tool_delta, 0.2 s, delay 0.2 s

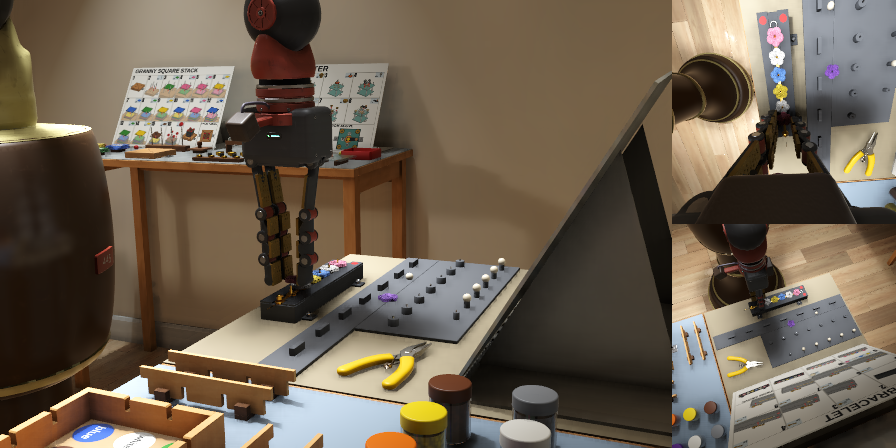R -56 231 871, 0 100 1, 88 0 -47, 21. Camera 287, 0 21 98, 100 2 0

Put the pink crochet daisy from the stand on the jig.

R492499502500500500479
